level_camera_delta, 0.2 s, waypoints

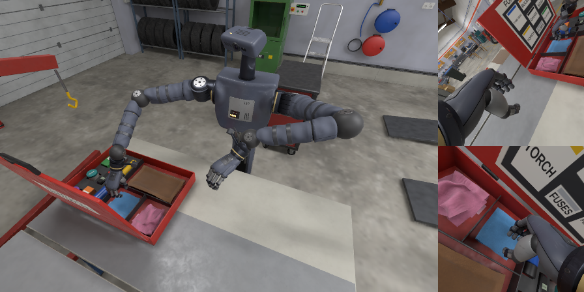R -495 898 634, 5 99 14, -35 15 -93, 28, tips 15 25 124, 21 69 125, 4 69 125, -12 70 121, -27 71 110. L -3 664 522, -15 98 -10, 83 18 52, 39, tips 15 -20 124, 21 -74 125, 4 -74 126, -13 -74 122, -27 -77 109. Base. Camera 982, 1 67 74, 100 -1 0

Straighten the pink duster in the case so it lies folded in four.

R510497495499489500505t500497500i500503500m500503500r500503500l500503500 L500500500500500500501t500500500i500500500r500500500l500500500 B500500500
